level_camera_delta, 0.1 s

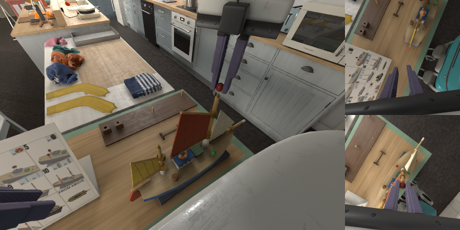R 112 195 277, 3 100 2, 84 -1 -54, 17. L -214 258 50, 13 96 25, 89 0 -45, 24. Base. Head -32 47. Camera 577, 0 73 68, 100 0 0

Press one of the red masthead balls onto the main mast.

R500505499500500500483 B500500500 E500500
